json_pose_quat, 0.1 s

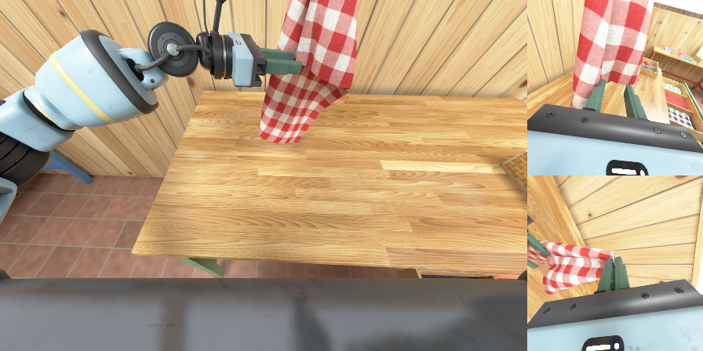R 599 -87 1327, 88 -1 -47, 46 -9 88, 3. L 586 -54 1093, 27 -95 -17, -96 -27 0, 34. Base. Head 0 55. Camera 202 0 1250, 57 0 -82, 0 -100 0
{"right": {"position": [0.599, -0.087, 1.327], "rotation": [0.353, 0.633, 0.577, 0.378], "gripper": 0.003}, "left": {"position": [0.586, -0.054, 1.093], "rotation": [0.390, 0.611, -0.461, 0.512], "gripper": 0.034}, "base": [0.000, 0.000, 0.000], "head": [0.001, 0.960]}

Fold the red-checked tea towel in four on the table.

{"right": {"gripper": 0.000}}
